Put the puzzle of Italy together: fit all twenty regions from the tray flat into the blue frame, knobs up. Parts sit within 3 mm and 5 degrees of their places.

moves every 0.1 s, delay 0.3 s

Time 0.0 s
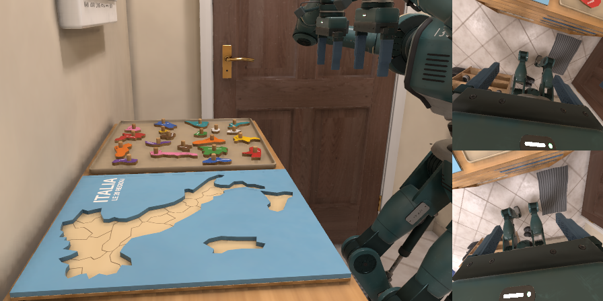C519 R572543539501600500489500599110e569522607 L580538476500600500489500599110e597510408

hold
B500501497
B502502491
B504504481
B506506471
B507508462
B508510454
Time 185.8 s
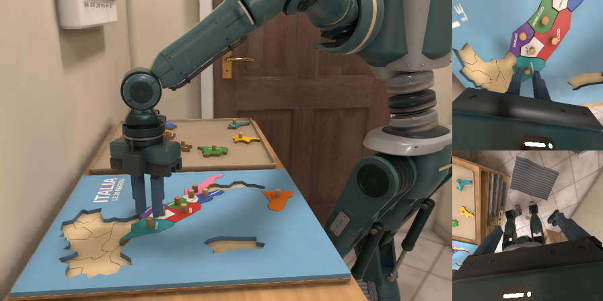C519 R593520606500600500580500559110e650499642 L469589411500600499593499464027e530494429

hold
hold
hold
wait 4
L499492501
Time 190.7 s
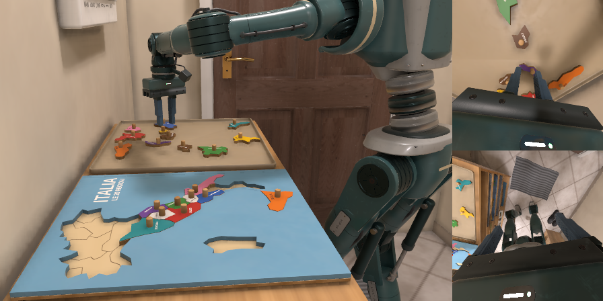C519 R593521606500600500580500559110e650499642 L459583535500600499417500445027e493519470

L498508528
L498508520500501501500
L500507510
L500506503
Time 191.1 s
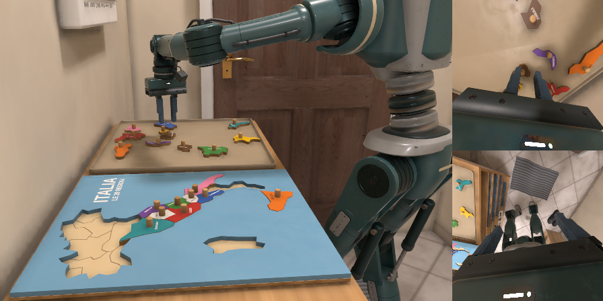C519 R593521606500600500580500559110e650499642 L458585549500600499411500455027e490524482

L500505500
L500505499
hold
hold
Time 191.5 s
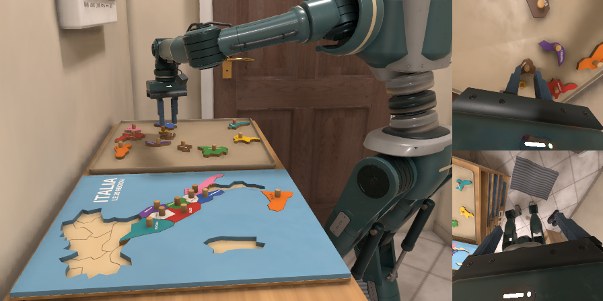C519 R593520606500600500580500559110e650499642 L458588551500600499410500455027e490526484

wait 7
L501501501
L501503501
L501504501
L500505500
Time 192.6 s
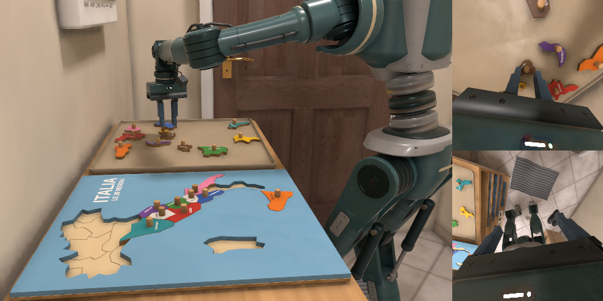C519 R593521606500600500580500559110e650499642 L458589551500600500410500455027e490526484

L500505500
L500506500
L500505501
L500505501
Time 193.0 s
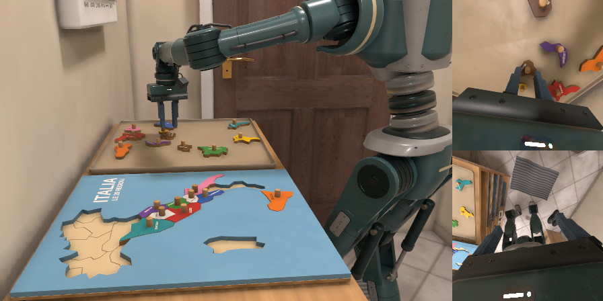C519 R593521606500600500580500559110e650499642 L458590551500600500410500455027e490526484

L500505501
L500506500
L500506500
L500506500
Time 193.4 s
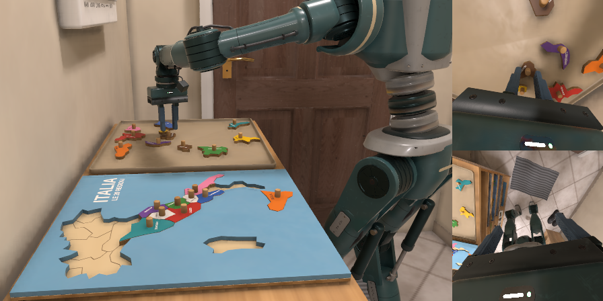C519 R593521606500600500580500559110e650499642 L458593552500600500410500455027e491527485

L500505500
L500504500
L500503500
hold
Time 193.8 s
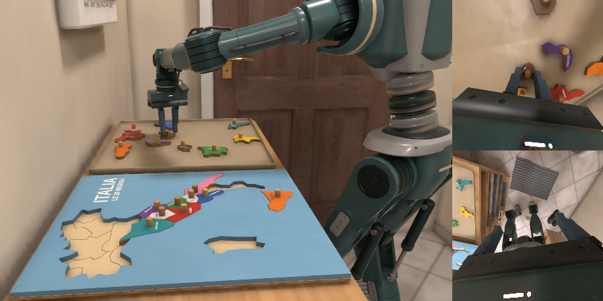C519 R593521606500600500580500559110e650499642 L458595552500600500411500455027e491528485

hold
hold
L500500500501500500473
hold
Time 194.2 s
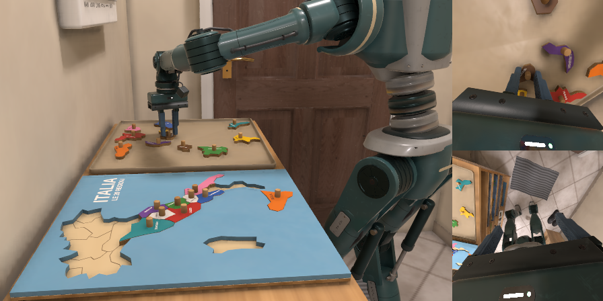C519 R593521606500600500580500559110e650499642 L458596552500600500410500455027e491528485

hold
hold
hold
hold
hold
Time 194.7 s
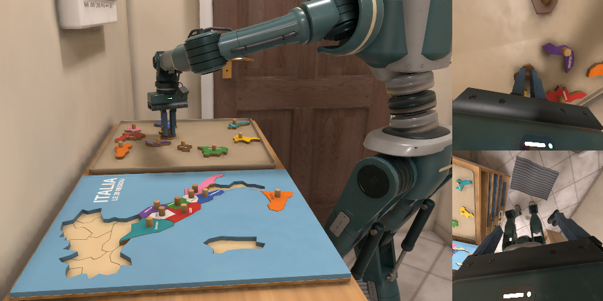C519 R593521606500600500580500559110e650499642 L458596552500600500410500455011e491528485

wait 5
L499492500
L500482499
L503473493
L506470486499499499500
L508474480500495499500
L509482477500491500500
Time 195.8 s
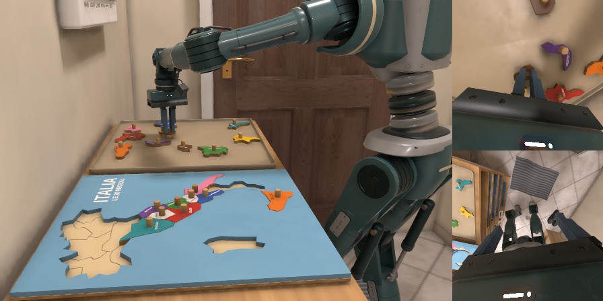C519 R593521606500600500580500559110e650499642 L458591551500600501410500456011e491526483

L509490477500486500500
L508493480499483499500
L507495481500482499500
L507496482500483500500
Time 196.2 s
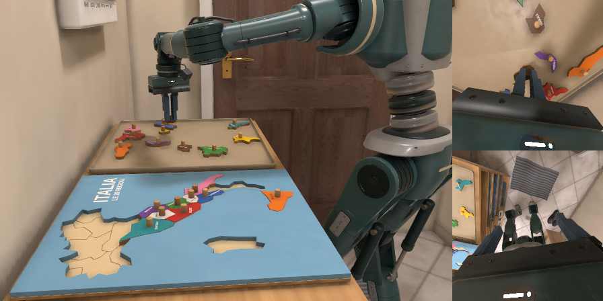C519 R593521606500600500580500559110e650499642 L462582543499600500415500448011e492520473

L507496482500482500500
L507496482500482500500
L507497481500482500500
L507497481500482500500
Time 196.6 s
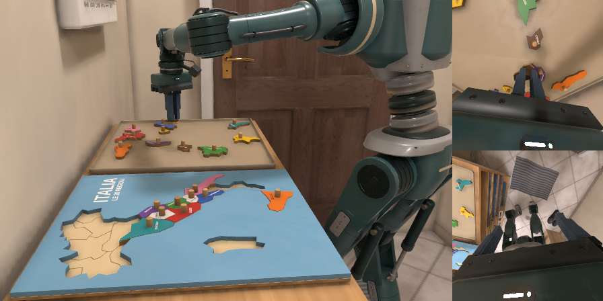C519 R593521606500600500580500559110e650499642 L465580535500600500431500427011e495516465

L507498481499482499500
L507498481499482500500
L507498481500482500500
L508497481500483500500
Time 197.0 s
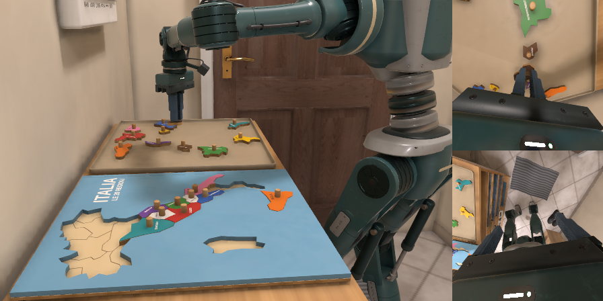C519 R593521606500600500580500559110e650499642 L468578527500600500453500412011e498511458

L508498481500483500500
L508499481500482500500
L507499481500482499500
L507499481500482499500
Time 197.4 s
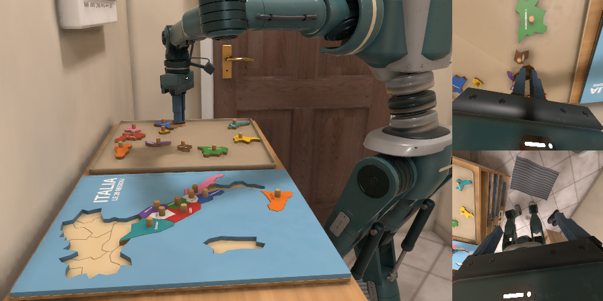C519 R593521606500600500580500559110e650499642 L471577519499600500477500403011e502506451

L508499481500482500500
L508499481500482500500
L507499481500482500500
L507499481499483500500
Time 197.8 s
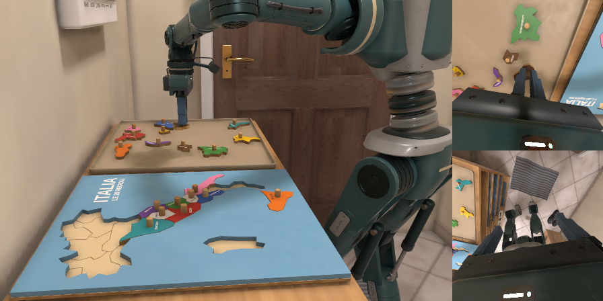C519 R593521606500600500580500559110e650499642 L474577511500600500504500400011e507500446

L507499481499483500500
L507500482500482500500e514491489
L507500482500482500500
L507500482500482500500
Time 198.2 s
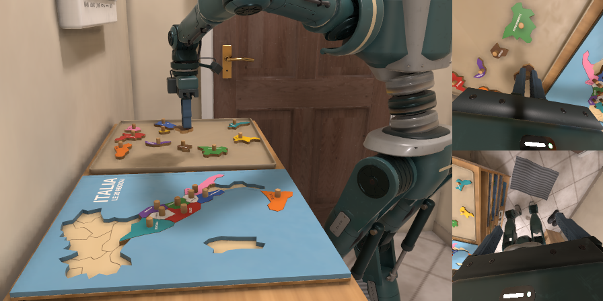C519 R593521606500600500580500559110e650499642 L478576503500600499529499404011e513494442

L507500481500482500500
L508500480500483500500
L508500480500483500500
L507500480500482500500
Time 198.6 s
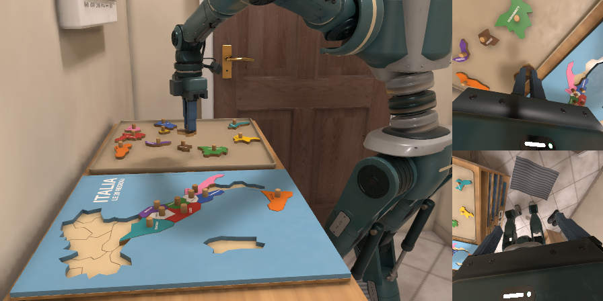C519 R593521606500600500580500559110e650499642 L480576496500600499551500414011e517491439

L507500480500482500500
L507500481500482500500
L508500481500482500500
L508501481500482500500e515494494
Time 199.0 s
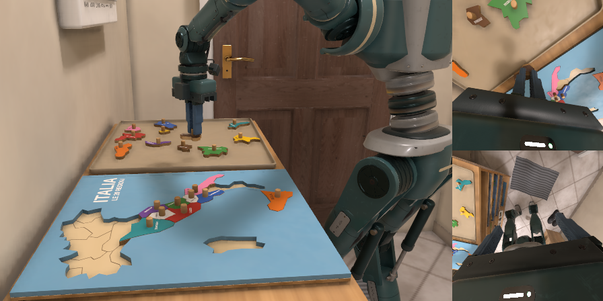C519 R593521606500600500580500559110e650499642 L483576488500600499571500430011e524486436

L508502481500482500500e514495494
L507502481499483500500e513494495
L507503481499483500500
L507504481500482500500
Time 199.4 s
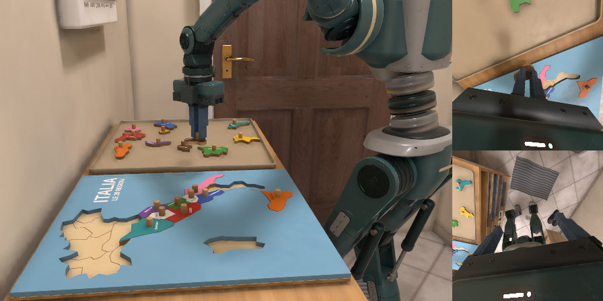C519 R593520606500600500580500559110e650499642 L487577479500600500589500454011e532481432

L507504481500482500500
L507503481500482500500
L507503479500483500500
L508505477500485500500
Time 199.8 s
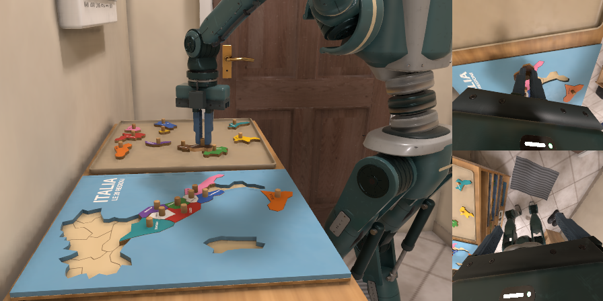C519 R593521606500600500580500559110e650499642 L490578472500600499597500475011e536479432

L510510473500491500500
L511514471e512502495
L508517479
L504518490
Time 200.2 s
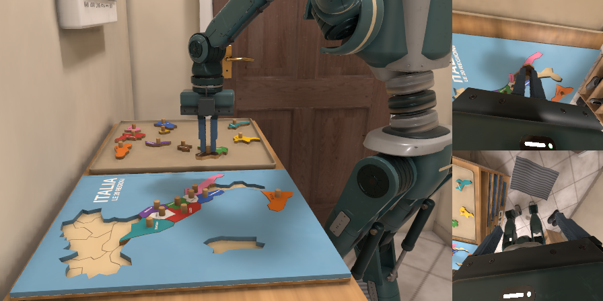C519 R593521606500600500580500559110e650499642 L493580462500600499600500502011e542476431

L501514497
L501509500
L501506500
L500505500
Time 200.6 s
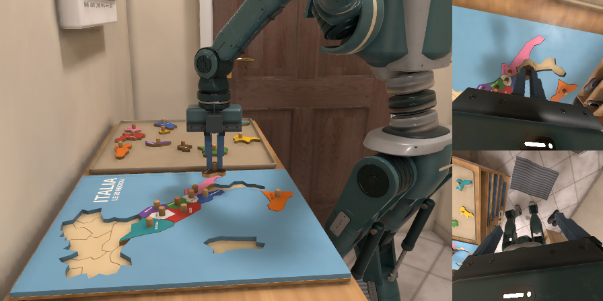C519 R593520605500600500580500559110e650499642 L496586454500600499600500503011e543478429

L500504500
L500503501
hold
hold
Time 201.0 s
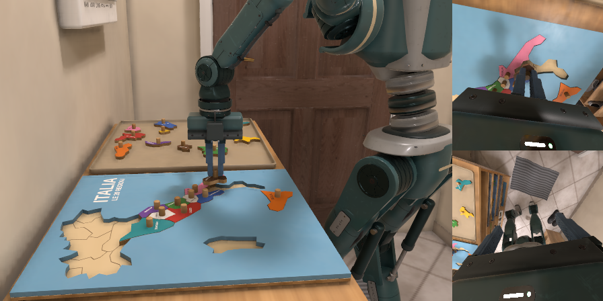C519 R593521606500600500580500559110e650499642 L496590454500600499600500502011e540479430

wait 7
L500501500
L500502500
L500503500
L500503499500501500500
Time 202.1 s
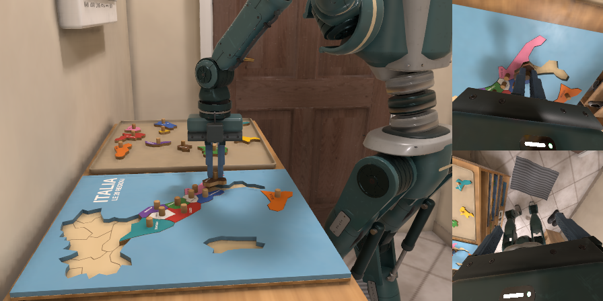C519 R593521606500600500580500559110e650499642 L496590455500600499600500503011e540479430

L499503499
L499503500
hold
L500502500
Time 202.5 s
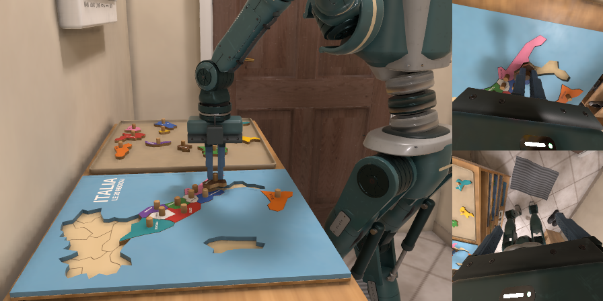C519 R593521606500600500580500559110e650499642 L496592454500600499600500502011e539480430

L501502500500501500500
hold
hold
hold
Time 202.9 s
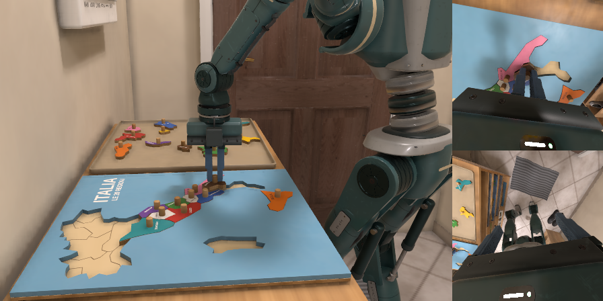C519 R593521606500600500580500559110e650499642 L496593454500600499600500502011e539480430

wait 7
L500500501
L500501501
hold
L499502500
hold
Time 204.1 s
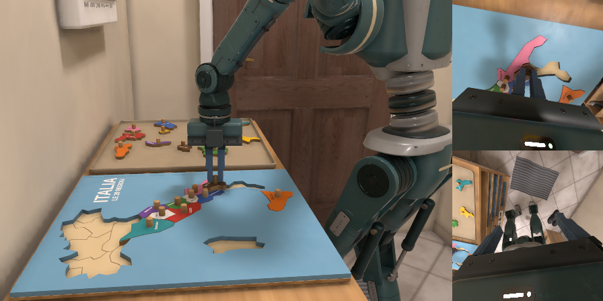C519 R593521606500600500580500559110e650499642 L496593455500600499600500501011e538481430

L500502500
hold
L500501500
L500500500
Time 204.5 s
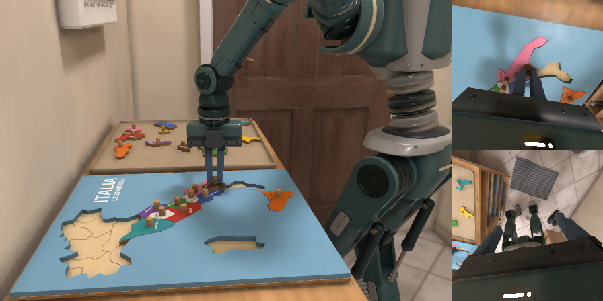C519 R593521606500600500580500559110e650499642 L496594455500600499600500501011e538481430

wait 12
L500501500
hold
L500502500
L500502500
L500502500
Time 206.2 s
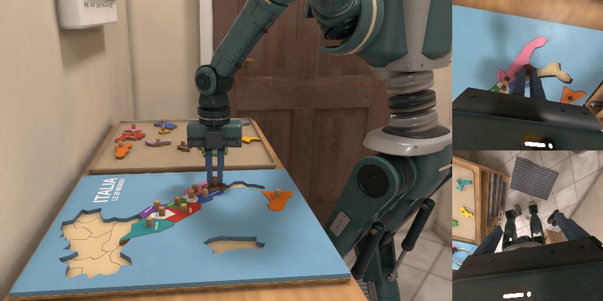C519 R593521606500600500580500559110e650499642 L496594455500600499600500501011e537481430

hold
L500501500
L500501500
L500502500
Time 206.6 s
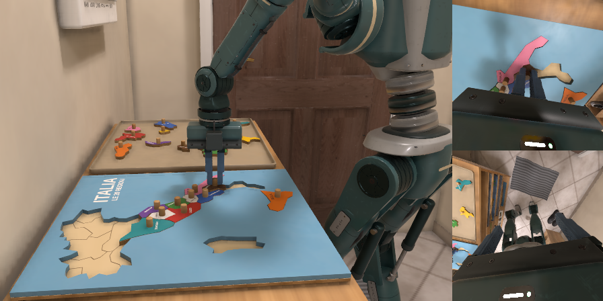C519 R593521606500600500580500559110e650499642 L496595455500600499600500501011e537481430

hold
L500501500
L500501500
hold
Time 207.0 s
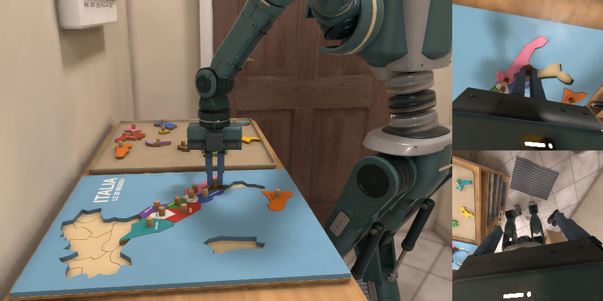C519 R593521606500600500580500559110e650499642 L496595455500600499600500501011e537482430

L500500500
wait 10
L500500500500500500514
L500500500500500500508
hold
hold
hold
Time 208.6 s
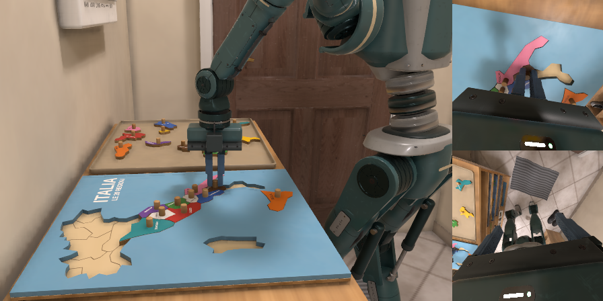C519 R593521606500600500580500559110e650499642 L496595455500600499600500501019e537482430

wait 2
L500498500
L500495500
L500492500
L500489500500500500504
L500487500
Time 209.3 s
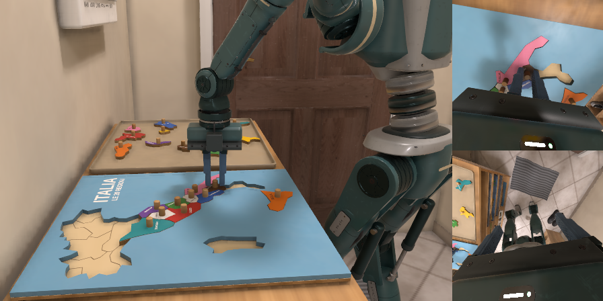C519 R593521606500600500580500559110e650499642 L496594455500600499600500501019e537481430

L500487501500500500506
L501490500
L501493500
L500496500
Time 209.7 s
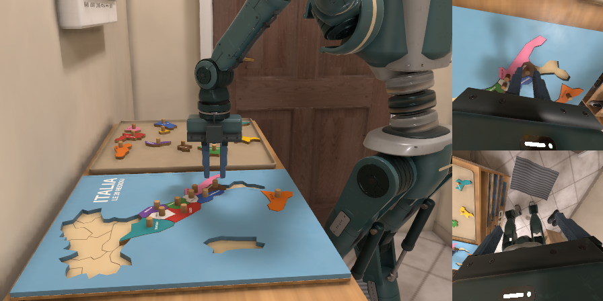C519 R593521606500600500580500559110e650499642 L496589455500600499600500501027e540478430

hold
hold
L500500500
hold
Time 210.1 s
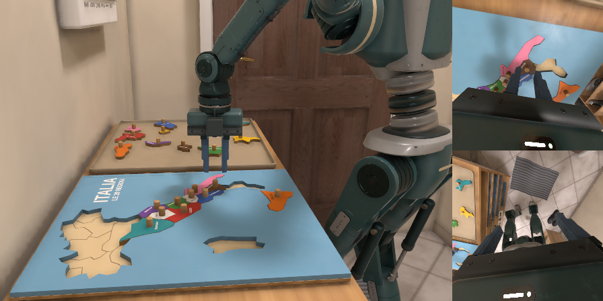C519 R593521606500600500580500559110e650499642 L496587455500600499600500501027e541477430

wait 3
L500492501
L501484505
L503482516
L503484527e500496502
L502489533500504499500
L502493535500509499500
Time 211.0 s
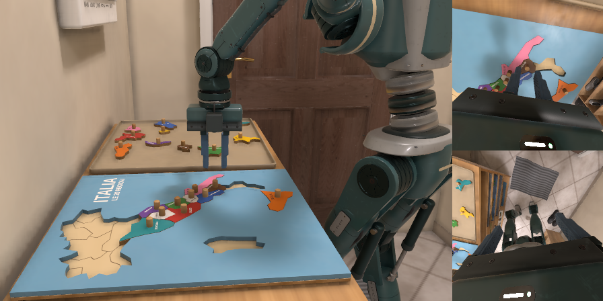C519 R593520606500600500580500559110e650499642 L497583456500600499600500501027e544475431

L502497534500514500500
L502499532501517500500
L503499530501518500500
L503499528500517500500
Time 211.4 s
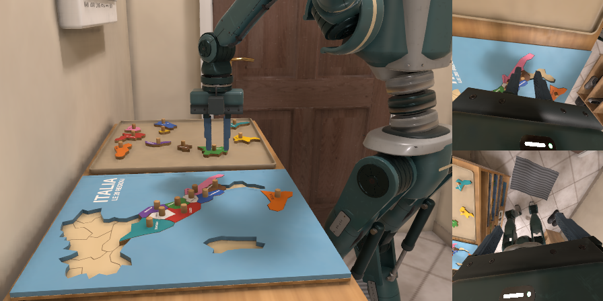C519 R593520606500600500580500559110e650499642 L498579470500600499600499492027e539475432

L503500528500517500500
L503500528500518500500
L503500528501518500500
L503500529500517500500
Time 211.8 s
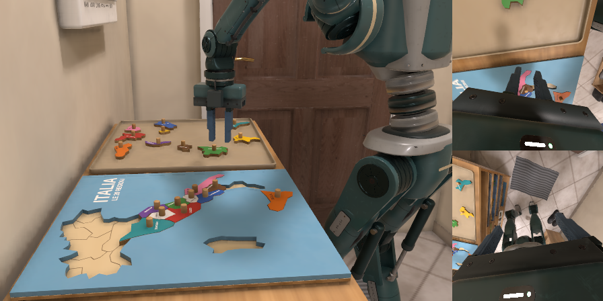C519 R593521606500600500580500559110e650499642 L499578483500600499595500467027e532478434

L503500530500518500500e479518507
L503499531500518500500
L502499530501517500500
L502500529501517500500
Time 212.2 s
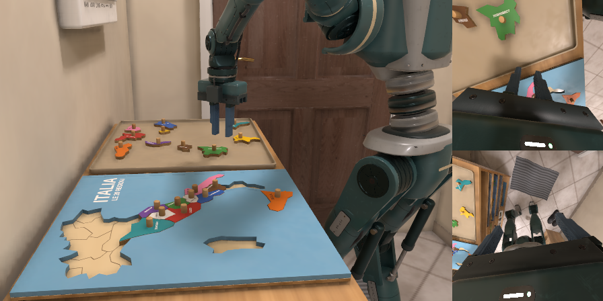C519 R593521606500600500580500559110e650499642 L500578495500600499583500444027e523484437

L503502529500518500500
L503502529500518500500
L503502530500517500500
L503501530500518500500
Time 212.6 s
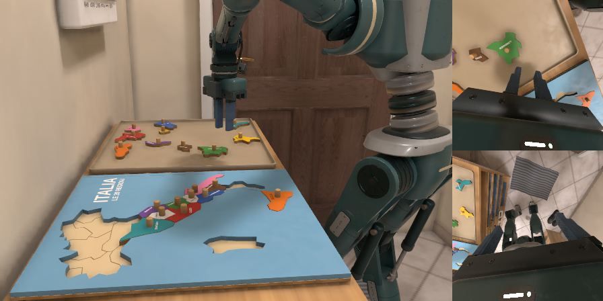C519 R593520606500600500580500559110e650499642 L501578507500600500566500424027e513492442

L503501530500518500500
L502501529500518500500
L502501530500518500500
L503501530501517500500
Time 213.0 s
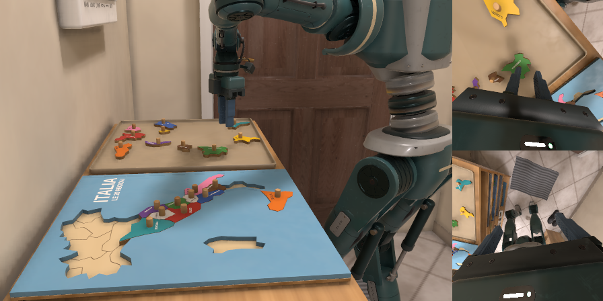C519 R593521606500600500580500559110e650499642 L502579520500600499544499410027e504503449

L503502530501517500500
L503502528500517500500
L503502529500518500500
L503502529500518500500e490518529
